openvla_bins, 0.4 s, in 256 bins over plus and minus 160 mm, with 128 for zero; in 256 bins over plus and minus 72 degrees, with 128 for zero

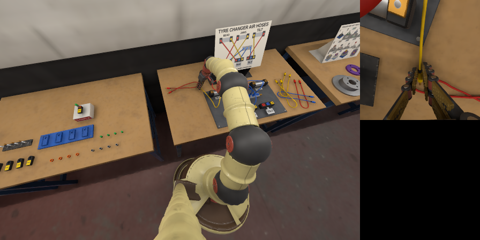R 176 -296 1058, -9 29 95, -81 53 -25, 12. Base. Camera 861, 0 -42 -91

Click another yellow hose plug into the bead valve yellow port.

128 124 119 128 128 128 0 128 128 128
